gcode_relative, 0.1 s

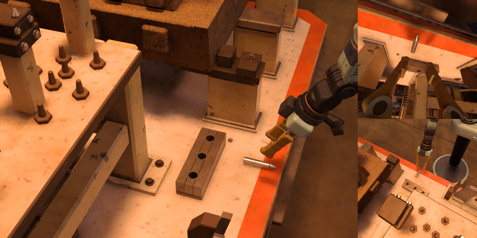R 410 -137 97, 51 3 -86, -2 100 2, 38. Camera 289 702 934, 27 -68 -68, -94 -35 -3

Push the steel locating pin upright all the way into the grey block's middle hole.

G91 G1 X-0.3 Y-3.8 Z-9.8 A-0.2 B0.6 C0.1 S37.6
